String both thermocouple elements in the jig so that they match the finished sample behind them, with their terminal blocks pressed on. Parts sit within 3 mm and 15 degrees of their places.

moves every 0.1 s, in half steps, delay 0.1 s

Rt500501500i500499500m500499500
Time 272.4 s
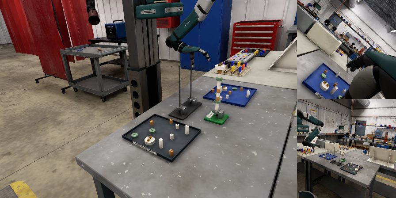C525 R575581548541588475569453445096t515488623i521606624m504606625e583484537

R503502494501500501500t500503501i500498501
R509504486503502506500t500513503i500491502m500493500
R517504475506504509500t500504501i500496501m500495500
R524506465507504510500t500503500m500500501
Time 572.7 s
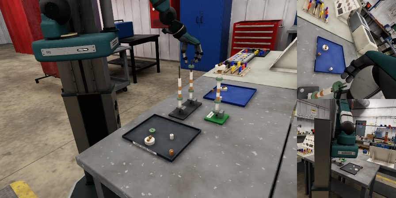C525 R547559481501600494597501524033t515522625i521569625m504570626e471433466

Rm500504499
hold
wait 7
R499494501
R500482500e500482500
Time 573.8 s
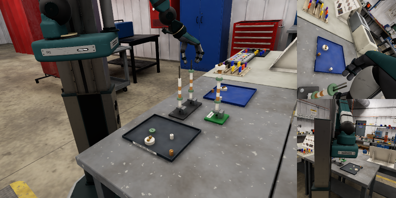C525 R547559481501600494597501524040t515519624i521574625m504574625e470433466

R500466500e501466501
R500454500e500456500
R499454501e497456500
R500460500e500460500
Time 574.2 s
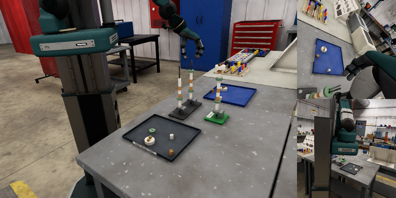C525 R547551481501600494597500524040t515519624i521574625m504574625e470424466

R500474500e506472500
hold
hold
hold
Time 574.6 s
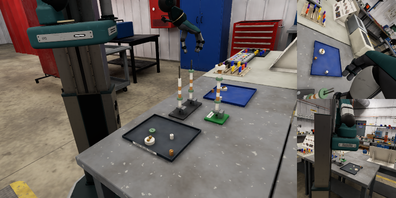C525 R547547481501600494597501524040t515519624i521574625m504574625e471421466

hold
hold
R490500484500502500500
R482502467500506500500
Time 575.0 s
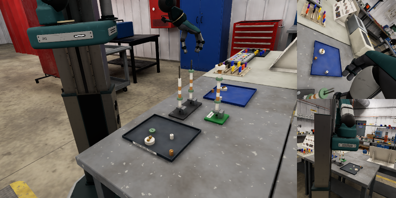C525 R546547480501600494597501523040t515519624i521574625m504574625e470421465

R472502452501510501500
R465504439501514501500
R460504428500516500500
R457506422500518500500
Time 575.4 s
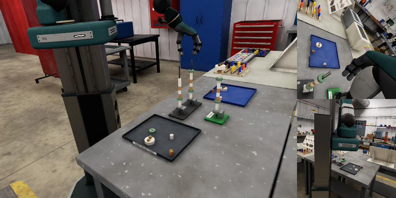C525 R539547468500600495599501514040t515519624i521574625m504574625e468418460

R455506420500518500500
R457506419500520500500
R457506419501520501500
R457506419501520501500
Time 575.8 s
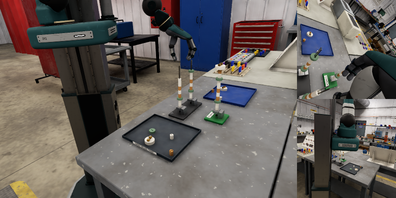C525 R530549451499600496600501499040t515519624i521574625m504574625e466416452

R457506416500522500500
R457506416500522500500
R455506418500522500500
R454506419500524500500
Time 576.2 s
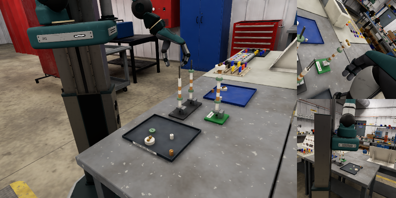C525 R521550434499600497598500483040t515519624i521574625m504574625e463414444

R455506418500524500500
R454510419500524500500
R454524427500522500500
R455542440500520500500
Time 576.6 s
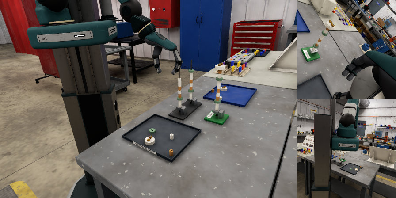C525 R511553419499600498594500466040t515519624i521574625m504574625e462415435

R464562463500514500500
R472578486
R477584500500504500500
R479584507i500501500
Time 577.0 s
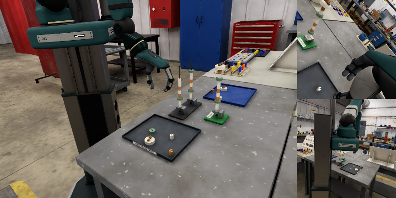C525 R505569415499600499591501459040t515519624i521574625m504574625e471428427

R477584511
R477584514500500500500
R477584520501500499500t500499501
R479580524501498499500
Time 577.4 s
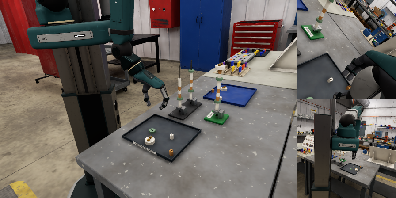C525 R500587418499600499591501459041t515519624i521575625m504574625e481447423

R479568524
R481556521
R487542515500498500500
R490528510
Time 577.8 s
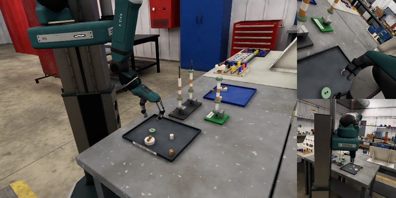C525 R496600422499600500592501460041t515518625i521575625m504574625e486461422

R494514506
hold
hold
R500504500
R501512501t500501500
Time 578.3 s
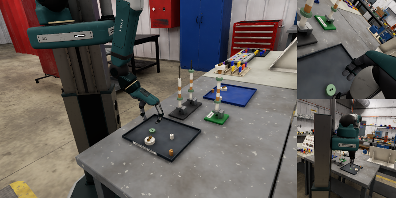C525 R495602423499600500592501461041t515518625i521575625m504574625e487464422

R501518501i500499500
R500522500500500500500t500501500i500501500
R500524500t500505499i500498500m500499500
R500528503t500502500m500498500
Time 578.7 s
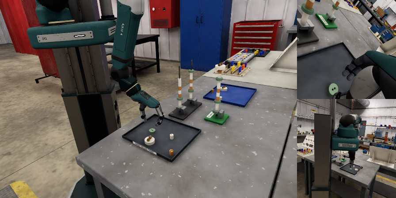C525 R496606423499600500592501461040t515519625i521575625m504574625e488468422

R501528501t500504499m500499500
R500528500t500499500i500499500m500499500
R500524500t500503500i500499500
R499520501t500498500i500501500m500501500
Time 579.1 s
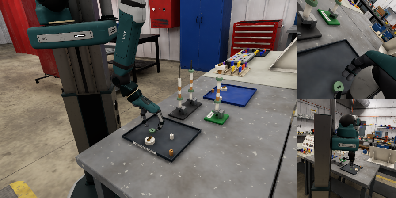C525 R496613423499600500592501461035t515522624i521573625m504573625e488475422

R500514500t500503500i500498500m500499500
R500510500t500498500i500499500
hold
R500502500
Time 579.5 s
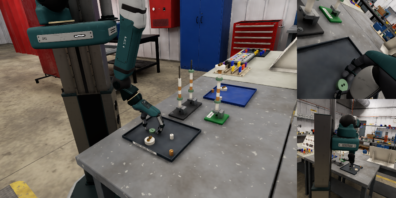C525 R496615423499600500592501461034t515523624i521572625m504572625e489477422

Ri500501500
hold
Rt500504500i500497500m500496500
hold
Rt500504500i500496500m500496500
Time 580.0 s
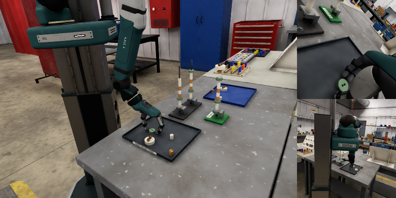C525 R496615423500600500592500461031t515524624i521571625m505569625e489477422

Rt500504500i500496500m500496500
Ri500496500m500496500
Rt500503500i500496500m500496500
Rt500498500i500495500m500501500
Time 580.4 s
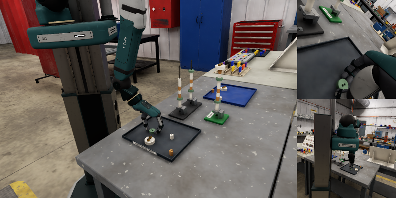C525 R496615423500600500592500461025t515527624i521568625m504565625e489477422

R497498500i500495500
R497486500i500494500
R500470500i500494500
R503452500i500494500
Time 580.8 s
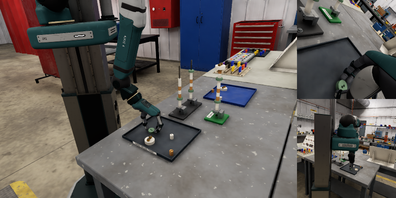C525 R496612423499600500592501461024t515525624i521561626m504567625e488474422

R506438497i500494500
R511430492i500494500
R516428487i500494499
R517426486500502500500t500502500i500498499
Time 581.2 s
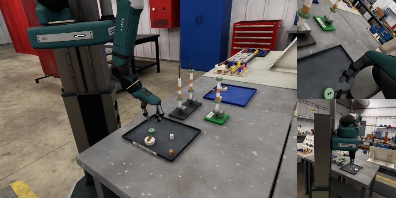C525 R498598421499600500592500461021t515525624i521554626m504567625e486458423

R517426486t500506499i499497498m500498499
R519426485500502500500t500505500i500498500m500495500
R519426485t500504500i500498501
R516426485500502500500t500503501m500496501
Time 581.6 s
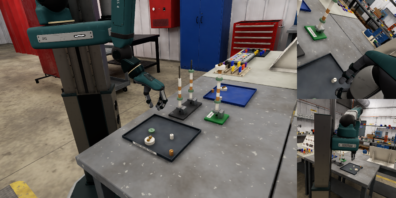C525 R502582418500600500591500459012t515530624i521552625m504563625e479441425

R519426485t500504500m500495500
R519426485t500505500m500495500
R519426485500502500500t500505500m500495500
R519426485t500505500m500495500
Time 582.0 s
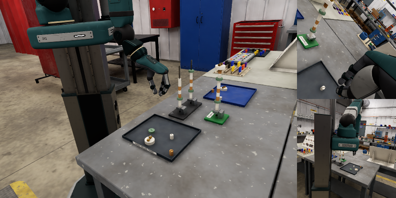C525 R506565415500600500591500458004t516535624i521551626m505557625e469425428

R519428485t499505500m500495500
R516434487t499505500m500495500
R513444490t500505500
R510460493501502501500t500502499i500498499m500499499
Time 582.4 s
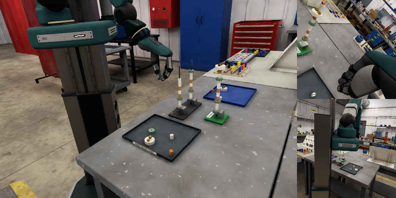C525 R509551412500600499591500458000t515540625i521551626m505551626e459414433

R509474494t501506498i500495498m500498499
R504488496500500500500t501507498m500498499
R501496499t501507498
hold
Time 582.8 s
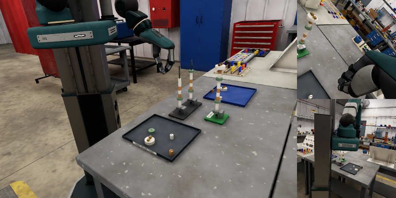C525 R510548412499600500590501457000t515541624i522550625m505550625e456412434

hold
R496514501
R490530504t501503499i499498499m500501500
R486548506t500498500i500503500m500505500
R484560507t500494500i500508500m500507500
